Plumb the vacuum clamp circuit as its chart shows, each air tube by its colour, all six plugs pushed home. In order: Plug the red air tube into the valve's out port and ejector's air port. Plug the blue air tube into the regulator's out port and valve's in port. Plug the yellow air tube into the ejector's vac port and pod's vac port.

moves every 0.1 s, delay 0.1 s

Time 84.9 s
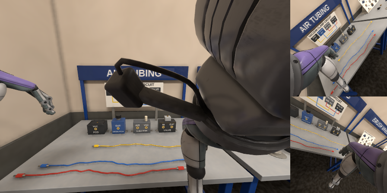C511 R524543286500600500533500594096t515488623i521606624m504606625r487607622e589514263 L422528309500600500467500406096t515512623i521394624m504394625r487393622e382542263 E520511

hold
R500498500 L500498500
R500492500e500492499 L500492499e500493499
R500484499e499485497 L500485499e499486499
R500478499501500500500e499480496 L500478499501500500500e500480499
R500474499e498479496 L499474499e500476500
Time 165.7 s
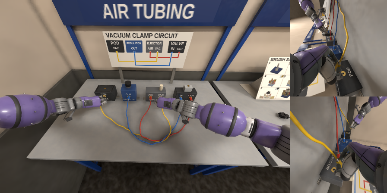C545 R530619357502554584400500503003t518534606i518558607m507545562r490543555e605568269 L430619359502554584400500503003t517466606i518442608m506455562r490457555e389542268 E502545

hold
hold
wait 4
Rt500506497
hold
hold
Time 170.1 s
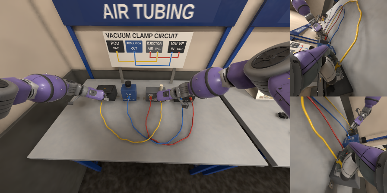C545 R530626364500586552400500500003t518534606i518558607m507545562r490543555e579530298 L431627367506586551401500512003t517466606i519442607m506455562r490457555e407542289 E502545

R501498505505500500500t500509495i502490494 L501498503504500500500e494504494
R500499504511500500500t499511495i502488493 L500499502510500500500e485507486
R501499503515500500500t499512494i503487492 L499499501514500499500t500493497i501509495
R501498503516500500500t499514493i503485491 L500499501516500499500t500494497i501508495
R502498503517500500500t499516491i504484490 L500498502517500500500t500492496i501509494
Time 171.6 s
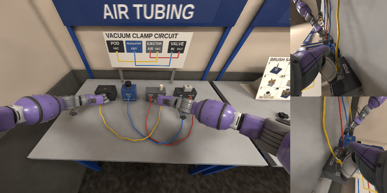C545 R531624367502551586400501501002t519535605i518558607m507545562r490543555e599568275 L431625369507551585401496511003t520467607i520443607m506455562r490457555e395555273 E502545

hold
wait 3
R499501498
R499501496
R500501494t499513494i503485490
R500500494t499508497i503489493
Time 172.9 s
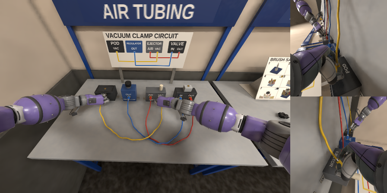C545 R531625364501552586400501501002t517535606i520558608m507545562r490543555e601569274 L431625369507551585401496511003t520467607i520443607m506455562r490457555e395555273 E502545

R499500499496500500500
R498500498491501501500
R498500497486502501500t501506497i501491494
R498501496483502501500t501505498i501492495
R499500496481502501500t501507497i501490494
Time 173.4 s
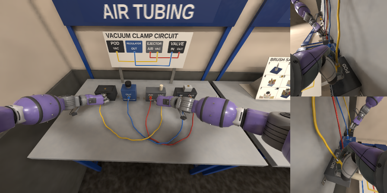C545 R530625363502562579400500502002t517534606i520558607m507545562r490543555e600561279 L431625369507551585401496511003t520467607i520443607m506455562r490457555e395555273 E502545

R499501496481502501500t501509496i501488493 Lt498483489
R500501498482502501500t501511495i501487492
R501501501485502500500t502513494i503486491
R502500505491502500500t502515492i502484489
R501501505496501500500t502516492
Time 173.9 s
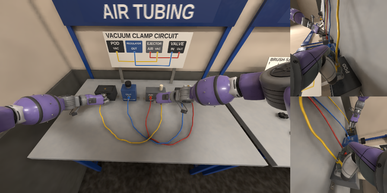C545 R530627361503584555400499506002t517534606i521557607m507545562r490543555e587534295 L431625369507551585401496511003t520467607i520443607m506455562r490457555e395555273 E502545

R500502502498500499500t502514493i503486490
R500501501t501509496i502489493
Rt501505498i501493496
hold
hold
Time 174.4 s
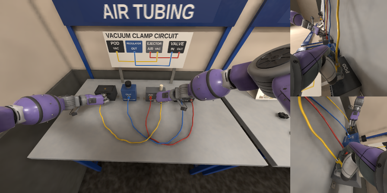C545 R530627362504586552400500507002t518534606i520557607m507545562r490543555e581530297 L431625369507551585401496511003t520467607i520443607m506455562r490457555e395555273 E502545

R500500502500498500500e500503500
R500501504500496500500
R501501504500497500500
R500501504500498500500
R501500505e498503501
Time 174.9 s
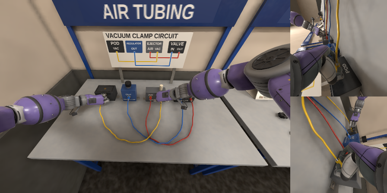C545 R530627364502586552400500503003t518534606i519558607m507545562r490543555e579531298 L431625369507551585401496511003t520467607i520443607m506455562r490457555e395555273 E502545

R500499504500499500500
R501499504
R501498503501500500500
R500498503505500500500t500508496i501490494
R500500502510500500500t501510495i502489493
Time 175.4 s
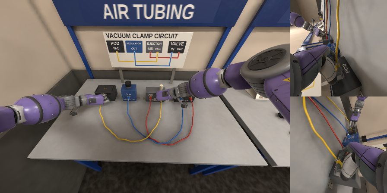C545 R530627366501585553400500501003t518534606i519558607m507545562r490543555e580532298 L431625369507551585401496511003t520467607i520443607m506455562r490457555e396555273 E502545

R500500501514500500500t501512494i503487492
R500499500517500500500t500513493i502486491 Lt497483489i502515491
R500498501518500500500t500515492i502485490
R501497501518500500500t500516491i504484489
R501496502518500500500
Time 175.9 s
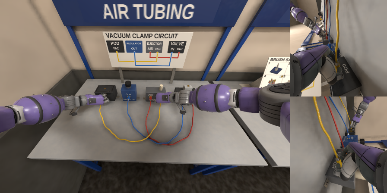C545 R529627366501567574400500502003t520534606i519557607m507545562r490543555e597557284 L431625369507552585401496511003t519467607i518442607m506455562r490457555e395555273 E502545

R502496502517500500500
R503496502511500500500
hold
R502497503
hold
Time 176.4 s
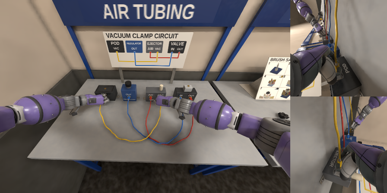C545 R530626367502552585400501501003t521534606i518558607m507545562r490543555e599569276 L431625369507551585401496511003t519466606i518442607m506455562r490457555e396555273 E502545

Lt498480486i504518487
L500499504t499478484i505521485
L501499506t499477484
L501499507
L500498507
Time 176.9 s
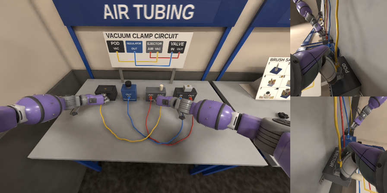C545 R530626367501552586400501501003t521534606i518558607m507545562r490543555e598569276 L431626370507551585401496511002t519466606i519442607m506455562r490457555e396555274 E502545

Rt497516490 L500498507
L500498508
L500498508
L500497508
L500497508
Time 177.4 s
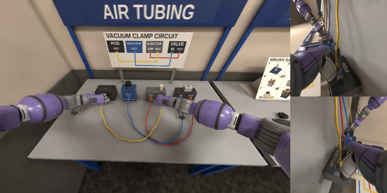C545 R530626367501552586400501501003t521534606i518558607m507545562r490543555e598569276 L431626371507552585401496511002t519465606i519442607m506455562r490457555e397556275 E502545

L500497508
L500497508
L500497508
hold
Lt502478486
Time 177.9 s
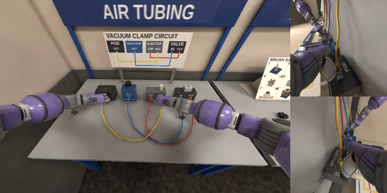C545 R530625367502552586400501501003t520534606i518558607m507545562r490543555e598569276 L431626372508552585401496511002t519465606i519442607m506455562r490457555e398556276 E502545

L500497508
hold
hold
hold
Rt498517490i504482489m500500501r500500501
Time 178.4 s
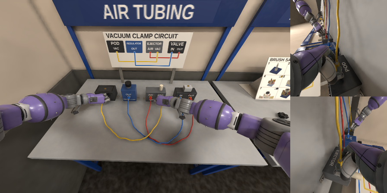C545 R530625367502551586400501502002t519534606i519558607m507545562r490543555e598569276 L431626372508551585401496512002t521465605i519442607m506455562r490457555e398556276 E502545

R500499504t500521486i505479485
R500498507
R500498509
R501498509t500522486
R501498509
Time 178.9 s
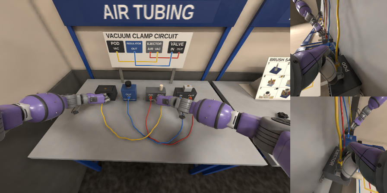C545 R530626368502552586400501501002t518535606i519558607m507545563r490543556e598569277 L431626372508551585401496512002t521465605i519442607m506455562r490457555e398556276 E502545

R501498509
R501498510
hold
R501498510
R501498510
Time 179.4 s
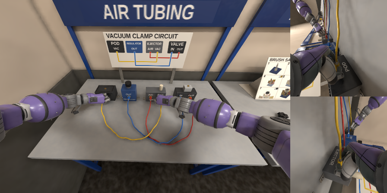C545 R530626369502551586400501501002t518534606i519558607m507545563r490543556e598568278 L431626372508551585401496512002t521465605i519442607m506455562r490457555e398556277 E502545

R501498510t503522485
R501498510
hold
hold
R501498504 L499498504
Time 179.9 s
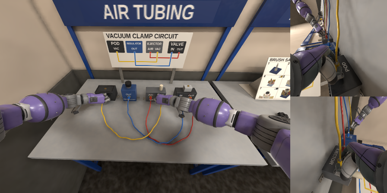C545 R530626370502551586400501501002t520534606i519558607m507545563r490543556e597568279 L431626372508551585401496512002t521465605i519442607m506455562r490457555e398556276 E502545

R501498501 L499498500
R501498498 L499498497
R501498495 L499498495t499479486i505522484
hold
L500498496
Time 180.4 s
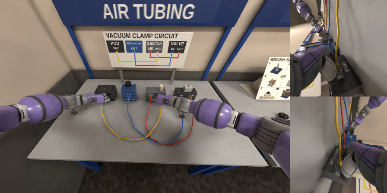C545 R530625368502551586400501502002t520535607i518558608m507545563r490543556e598569276 L431626371507551586401496511002t520465606i518442608m506455562r490457555e397556274 E502545

hold
hold
R500499498500500500500 L500499499500500500500
Li505522482
hold
hold
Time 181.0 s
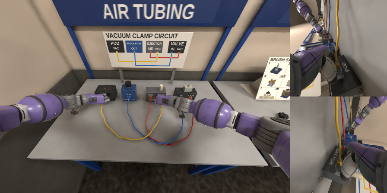C545 R530625369502551586400502502002t520535607i518558608m507545563r490543556e598569277 L431626371508551586401496511002t520465606i518442608m506455562r490457555e397556274 E502545

R500500499500500500500 L500499499
hold
hold
hold
Rt500517490i504483489 Lt499484492i503517488
Rt500505497i501494497 Lt500495498i501506497
